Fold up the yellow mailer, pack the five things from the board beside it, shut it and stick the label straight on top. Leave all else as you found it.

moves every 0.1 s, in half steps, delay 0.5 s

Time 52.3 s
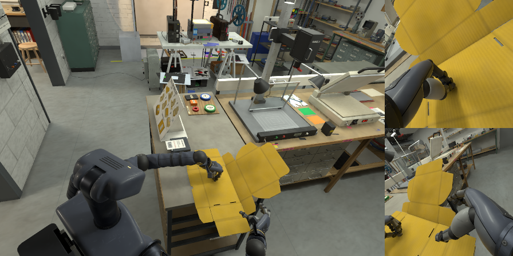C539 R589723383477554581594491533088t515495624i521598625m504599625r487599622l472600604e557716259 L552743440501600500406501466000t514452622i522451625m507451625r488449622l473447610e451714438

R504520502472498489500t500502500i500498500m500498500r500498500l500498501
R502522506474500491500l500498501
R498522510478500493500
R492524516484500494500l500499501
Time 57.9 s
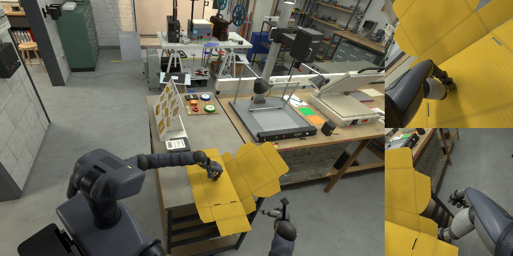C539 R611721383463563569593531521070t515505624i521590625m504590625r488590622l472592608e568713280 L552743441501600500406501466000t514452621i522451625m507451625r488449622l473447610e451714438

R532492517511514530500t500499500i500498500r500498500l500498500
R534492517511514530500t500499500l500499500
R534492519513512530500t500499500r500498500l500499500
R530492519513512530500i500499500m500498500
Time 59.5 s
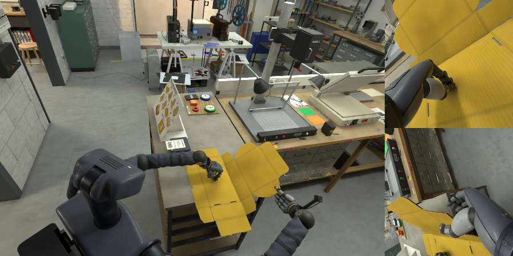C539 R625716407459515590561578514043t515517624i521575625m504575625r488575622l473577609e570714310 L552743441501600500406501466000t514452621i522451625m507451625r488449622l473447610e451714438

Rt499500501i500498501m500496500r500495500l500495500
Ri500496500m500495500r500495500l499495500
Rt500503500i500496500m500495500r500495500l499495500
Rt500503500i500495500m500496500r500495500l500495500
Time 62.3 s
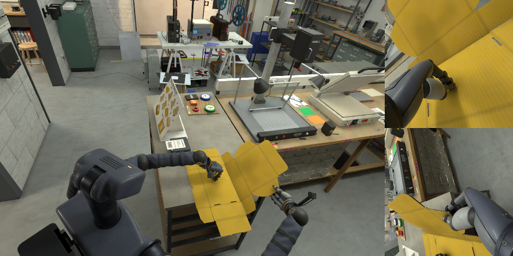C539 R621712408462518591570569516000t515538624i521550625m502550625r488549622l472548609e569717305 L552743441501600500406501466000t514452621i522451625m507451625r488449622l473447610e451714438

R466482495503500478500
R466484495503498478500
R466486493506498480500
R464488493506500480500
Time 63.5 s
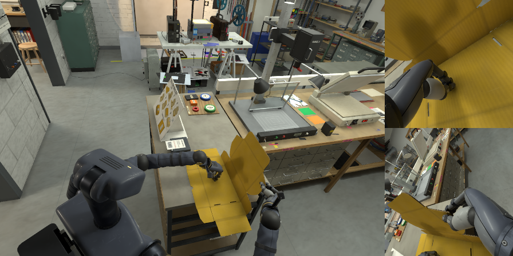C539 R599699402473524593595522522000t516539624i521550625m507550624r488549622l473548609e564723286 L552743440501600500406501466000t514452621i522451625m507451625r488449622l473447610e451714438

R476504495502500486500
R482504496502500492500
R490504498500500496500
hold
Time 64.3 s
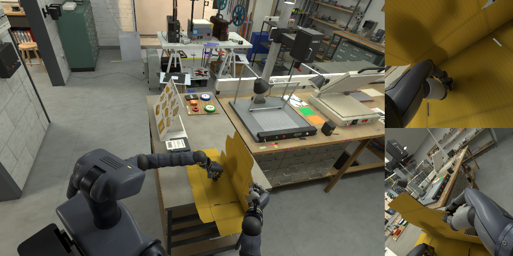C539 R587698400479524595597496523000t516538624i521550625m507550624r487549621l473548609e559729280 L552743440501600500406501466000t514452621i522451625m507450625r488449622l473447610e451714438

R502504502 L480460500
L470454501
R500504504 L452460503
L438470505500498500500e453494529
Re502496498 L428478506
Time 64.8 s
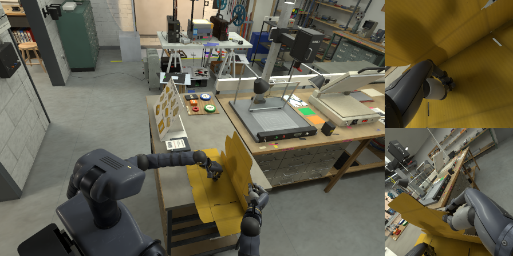C539 R587698399479524595597496523000t516539624i521550625m507550624r487549621l473548609e559729280 L552742440500600500406500466000t514452621i522451625m507450625r488449622l473447610e451714439

L424480504498498502500
L424480504498498502500
L426482504
L424480504
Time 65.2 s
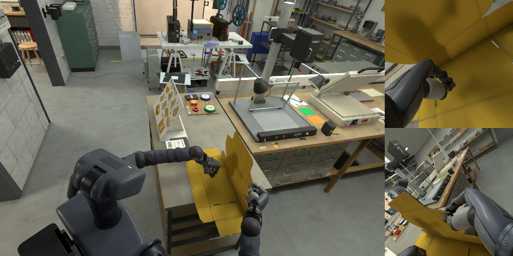C539 R587698400479524595597496523000t516539624i521550625m507550624r487549621l473548609e559729280 L543733440500600500406501466000t514452621i522451625m507450625r488449622l473447610e443712444

R500504500 L424480504500498500500
L426482502
L426482502498498502500
R502504502 L424482502
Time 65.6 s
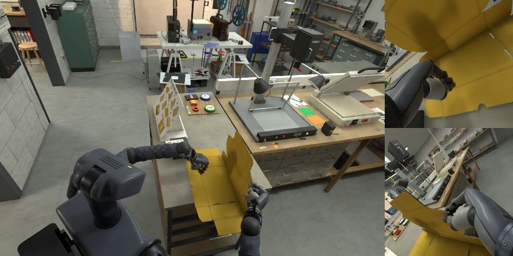C539 R587698400479524595597496523000t516539623i521550625m507550624r487549621l473548609e559728280 L525728441500600500407500464000t514452621i522451625m507450625r488449622l473447610e430712449

L422480504
L422480504500498500500
L424482502
L432482502500498502500
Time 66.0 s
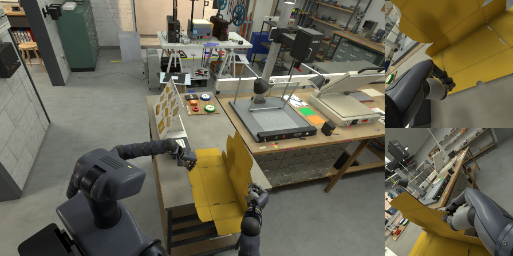C539 R587698400479524595597496523000t516539623i521550625m507550624r487549621l473548609e559728280 L511724442501600500407501463000t514452621i522451625m507450625r488449622l473447610e416711451

L440484501
L450488503
L462492503
L478496503
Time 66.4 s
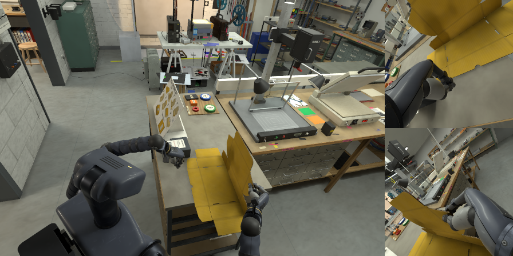C539 R587698400479524595597496523000t516539623i521550625m507550624r487549621l473548609e559728280 L494720442501600500408501462000t514452621i522451625m507450625r488449622l473447610e400709452

hold
R502504502500500502500 L502500500
hold
R500504500
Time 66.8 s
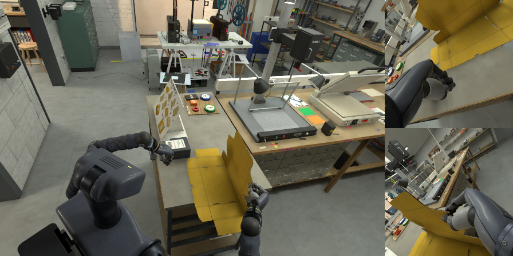C539 R587698400479524595597496523000t516539623i521550625m507550624r487549621l473548609e559728280 L482717443500600501408500461000t514452621i522451625m507450625r488449622l473447610e389705450

R494504500500500498500
R484504498500500492500m499488493r502492496
R476506497502500488500
R470508495504500484500m500491495r501493496
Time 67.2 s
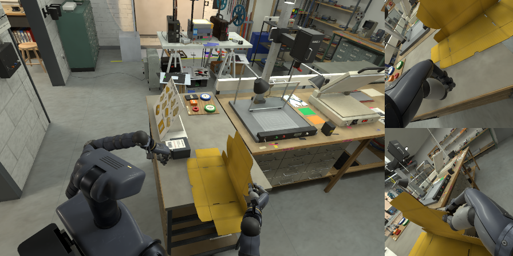C539 R587698400479524595597496523000t516539623i521550625m507550624r487549621l473548609e559728280 L480717443500600500408500461000t514452621i522451625m507450625r488449622l473447610e388705450

R466510493504500482500m502497499r501494497
R462514493504500480500
R462516493503500478500m501492497r502493496
R464518493503500478500
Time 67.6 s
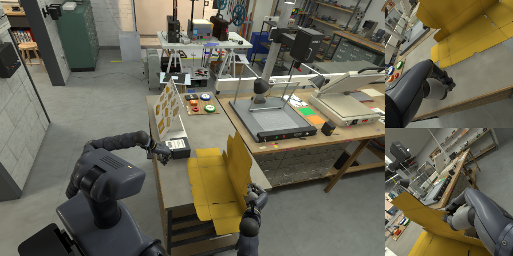C539 R583698399480524595597490523000t516539623i521550625m502549624r488548621l473548609e557730279 L480717443500600500408500461000t514452621i522451625m507450625r488449622l473447610e388705450

R464520493503500478500
R464520495503500478500t504540476m501491495r500494497
R466522495504500480500e460530491
R466524497504500480500
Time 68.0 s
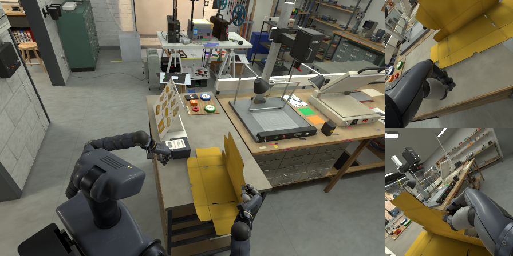C539 R577699397484523596595476522000t516539623i521551625m503551625r488549621l473548609e550736276 L480717443500600500408500461000t514452621i522451625m507450625r488449622l473447610e388705450

R468526495503500478500r502493496
R470528495503500478500
R472530495503500478500
R472532497505500478500r500495497
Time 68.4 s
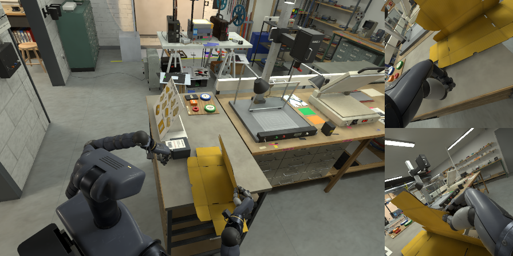C539 R568702395488522597589459521000t516539623i521551625m504550625r488549621l473547609e542743274 L480717443500600500408500461000t514452621i522451625m507450625r488449622l473447610e388705450

R474534497504500480500
R476534497504500480500
R478536497503500478500
R478538497503502478500t503540476r501493497
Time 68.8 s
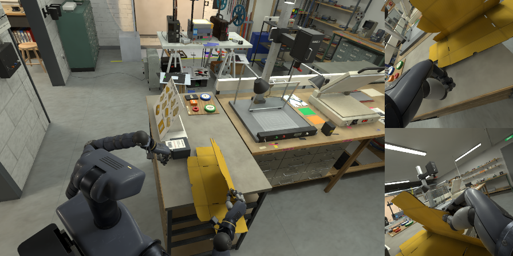C539 R561706393491520598580443519000t516539623i521551625m504550625r489549621l473547609e531748272 L480717443500600500408500461000t514452621i522451625m507450625r488449622l473447610e388705450

R478538497503502478500
R478538499503500478500
R480540498503500478500r502492496
R480542498503500478500
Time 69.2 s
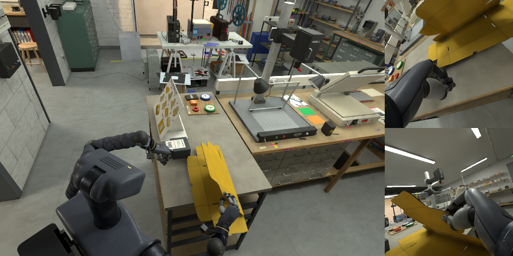C539 R555711392494517598569430516000t516539623i521551625m504550625r487549621l473548609e519753271 L480717443500600500408500461000t514452621i522451625m507450625r488449622l473447610e388705450

R482542500503500478500
R484542500503500478500e456508515
R486544500504500480500
R486546500504500480500
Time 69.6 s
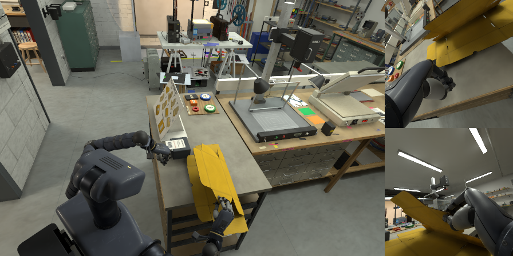C539 R549718391498514599556418513000t516539623i521551625m504550625r487549621l473548609e506756271 L480717443500600500408500461000t514452621i522451625m507450625r488449622l473447610e388705450

R488542500502500480500 L498500502500498500500
R490538502502498484500
R492532502502498488500e504500502 L500500500
R494526502500498490500
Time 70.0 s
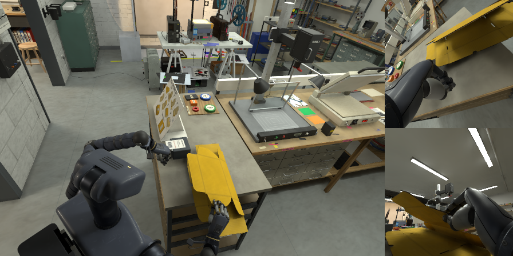C539 R545725390500510600541409509000t516539623i521550625m504551625r487549621l473548609e497758274 L480717443500600500408500461000t514452621i522451625m507450625r488449622l473447610e388705450

R498518502
R500512502
hold
R500508504
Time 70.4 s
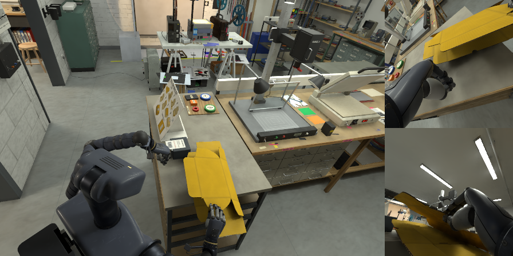C539 R543732389501505600527404505000t515538624i521550625m504551625r487550622l473548609e494758277 L480717443500600500408500461000t514452621i522451625m507450625r488449622l473447610e388705450

hold
hold
hold
hold
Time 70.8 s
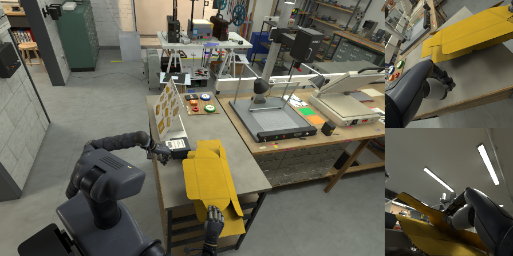C539 R542734389502505600522403504000t515538624i521550625m504551625r487550622l473548609e494758276 L480717443500600500408500461000t514452621i522451625m507450625r488449622l473447610e388705450

hold
R502508502
hold
hold
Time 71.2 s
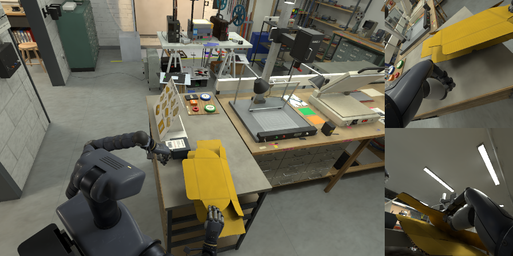C539 R542734389502505600522403504000t515538624i521550625m504551625r487550622l473548609e494758276 L480717443500600500408500461000t514452621i522451625m507450625r488449622l473447610e388705450

L514494502498502500500
L530486503
L546480505500502500500
L556476507
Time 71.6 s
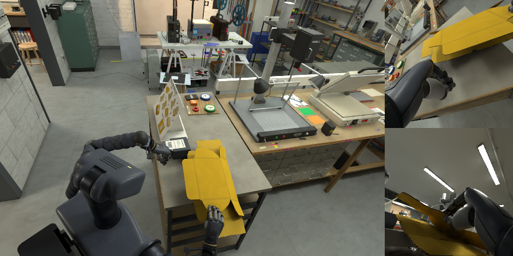C539 R542734389502505600522403504000t515538624i521550625m504551625r487550622l473548609e494758276 L480717443500600500408500461000t514452621i522451625m507450625r488449622l473447610e388705450

L566474504500502500500
L574476502
L580486500502502500500
L582496496
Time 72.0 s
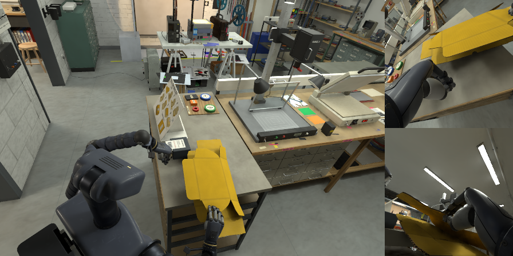C539 R542734389501505600522403504000t515538624i521550625m504551625r487550622l473548609e494758276 L486714443500600500408500462000t514452621i522451625m507450625r488449622l473447610e395705452

L582502496500502500500
L580504496
L580506496500502498500
L582504494
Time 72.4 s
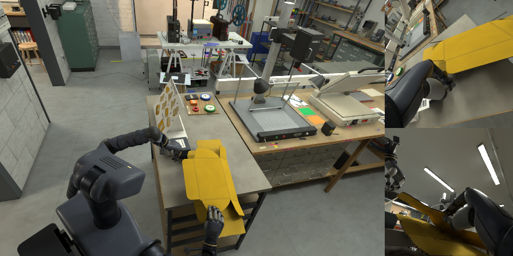C539 R542734389501505600522403504000t515538624i521550625m504551625r487550622l473548609e494758276 L499709444500600500407500463000t514452621i522451625m507450625r488449622l473447610e413704454

Ri498477488m501489494r502490495l499499500 L584506496
L584506496
L584506496
Rt503540476i498478488m499486492r503489495 L584504494502502498500
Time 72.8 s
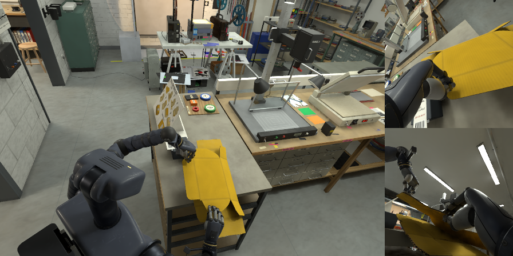C539 R542734389501505600523403504000t515538624i521550625m504551625r487550622l473548609e494758276 L516710443499600500407499464000t514452621i522451625m507450625r488449622l473447610e430703452

L582506492
Rm499488493 L582508492500502498500
Rm501491495 L578518492
L572530496
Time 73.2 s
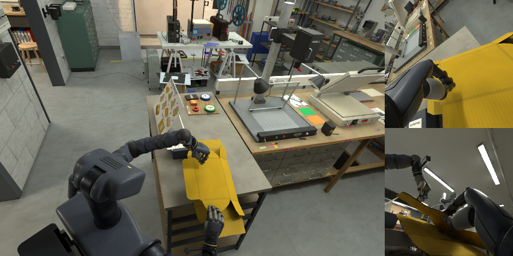C539 R542734389501505600522403504000t515538624i521550625m507551625r486550622l473547609e494758276 L534711442499600499406499465000t514452621i522451625m507450625r488449622l473447610e445700448

Rm499488493l500499500 L558542501
Rm500489494 L544550505
Rm500490495r504489494 L530546505e516508486
L522536503
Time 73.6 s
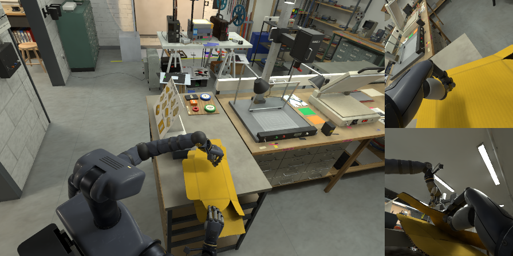C539 R542734389501505600522403504000t515538624i521550625m506550625r486549622l472547609e494758276 L554713440499600500406499466000t514452621i522451625m507450625r488449622l473447610e459697440

Rm501492496r502491495 L512528502
Rm502494497r499496497 L502526500
L498524502t507467478r501506497
R502506504m502492496r500494497l501499499 L496524502t506470482i497520490m498510495r501505497
